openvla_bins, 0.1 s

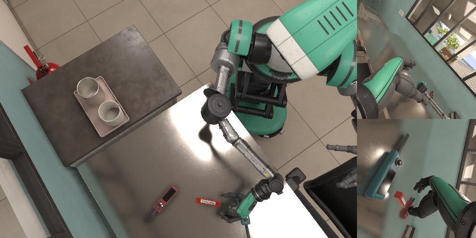R 180 330 1117, -77 3 64, -18 95 -25, 52, tips 15 14 124, 24 80 125, 6 80 125, -10 41 66, -22 39 59. L 489 144 902, -97 21 13, -18 -95 24, 96, tips 15 12 123, 21 -106 124, 4 -106 125, -13 -107 122, -28 -104 102. Camera 1194, -1 -26 -97

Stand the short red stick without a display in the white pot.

125 130 134 127 128 127 138 128 128 128 128 128 128 128 128 128 128 128 128 128 128 128 128 128 128 128 128 128 255 128 128 128 128 128 128 128 128 128 128 128 128 128 128 128
